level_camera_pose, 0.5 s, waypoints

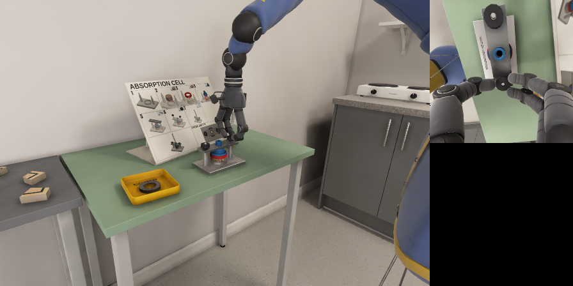R 61 272 841, 0 100 0, -46 0 89, 21, tips 0 -22 159, 15 21 160, -15 21 160. Base. Camera 359, 0 33 94, 100 -1 0
R515568460500600500454500589021t500500500i500500500m500500500 B500500500

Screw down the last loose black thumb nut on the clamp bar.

R515568460500600500454500589002t500521487i500481490m500480489
